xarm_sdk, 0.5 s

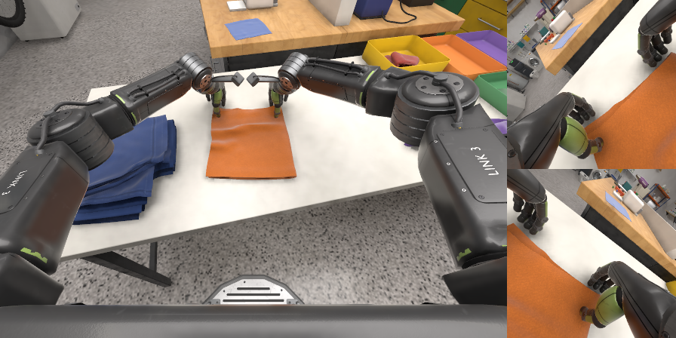R 687 -73 19, -1 0 -100, 99 12 -1, 41, tips 14 18 124, 21 74 125, 4 75 125, -13 74 122, -28 76 109. L 688 115 19, 0 0 -100, -99 11 0, 42, tips 15 -18 124, 21 -76 125, 4 -76 125, -12 -73 122, -28 -76 109. Base. Head 0 55. Camera 95 0 506, 57 0 -82, 0 -100 0
right.set_servo_cartesian([686.5, -73.2, 18.5, -179.7, -0.2, 96.7])
right.set_gripper_position(365)
right.move_thumb(14.5, 18.4, 124.0)
right.move_index(20.9, 74.4, 125.4)
right.move_middle(4.3, 74.9, 125.0)
right.move_ring(-12.6, 74.4, 121.5)
right.move_little(-27.6, 76.3, 108.8)
left.set_servo_cartesian([688.0, 115.1, 19.3, -180.0, 0.0, -96.1])
left.set_gripper_position(374)
left.move_thumb(14.9, -18.5, 124.2)
left.move_index(21.1, -75.7, 125.3)
left.move_middle(3.9, -75.6, 125.3)
left.move_ring(-12.4, -73.2, 121.8)
left.move_little(-27.7, -75.6, 109.2)
base.move(0.0, 0.0, 0.0)
head.move(-0.1, 55.1)

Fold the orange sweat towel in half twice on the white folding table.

right.set_servo_cartesian([678.9, -74.7, 15.3, -179.8, -0.1, 96.7])
right.set_gripper_position(216)
right.move_thumb(14.6, 30.0, 123.9)
right.move_index(20.8, 65.6, 125.4)
right.move_middle(4.4, 65.9, 125.1)
right.move_ring(-12.6, 65.6, 121.5)
right.move_little(-27.7, 67.5, 108.8)
left.set_servo_cartesian([679.9, 115.9, 15.9, -180.0, -0.1, -96.1])
left.set_gripper_position(234)
left.move_thumb(15.3, -25.5, 124.1)
left.move_index(21.0, -65.9, 125.3)
left.move_middle(3.9, -65.9, 125.3)
left.move_ring(-12.4, -65.1, 121.8)
left.move_little(-27.8, -67.6, 109.2)
base.move(-0.1, -0.1, 0.0)
